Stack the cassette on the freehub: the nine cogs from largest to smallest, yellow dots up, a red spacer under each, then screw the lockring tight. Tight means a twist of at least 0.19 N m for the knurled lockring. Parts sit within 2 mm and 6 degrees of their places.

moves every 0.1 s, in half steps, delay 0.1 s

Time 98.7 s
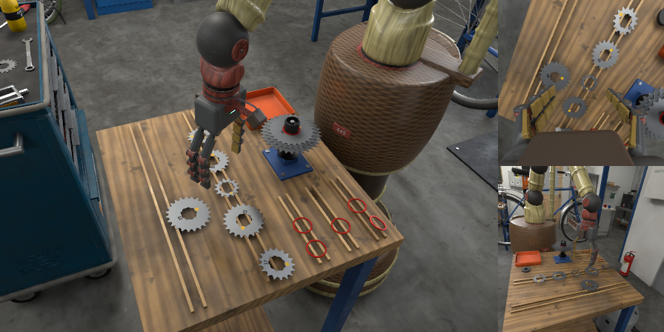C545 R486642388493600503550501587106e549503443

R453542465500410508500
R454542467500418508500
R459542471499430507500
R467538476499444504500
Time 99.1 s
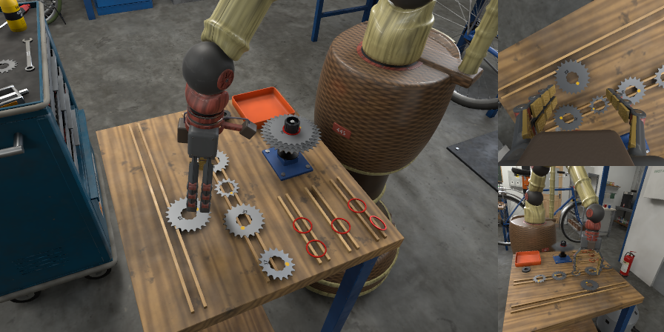C545 R476651381488599499491500600106e543511437

R474530483499460501500
R484520490499474501500
R493512496499486501500
R497504500
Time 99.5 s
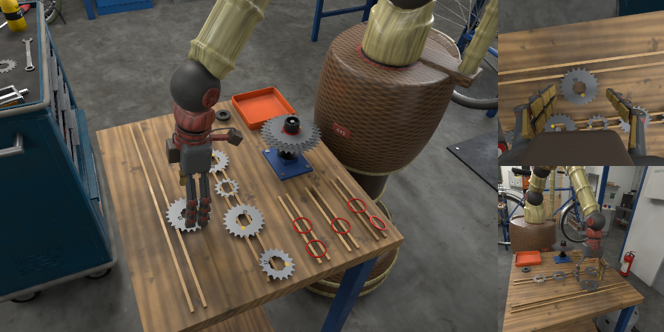C545 R472658377488599495465500594106e538518434

hold
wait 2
R500500500
R501504499
R501506496499500499500
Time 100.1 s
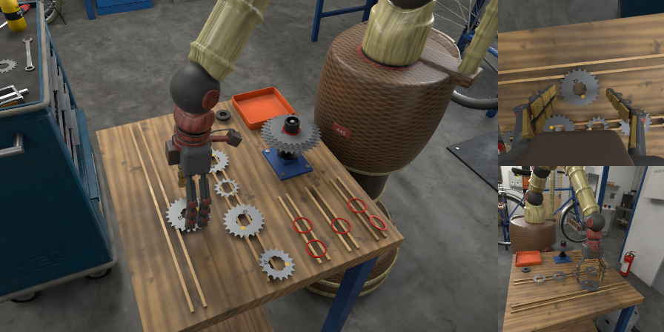C545 R471658377488599495465500593106e538519434

R500506497
R499506499
R499508501
R500510503
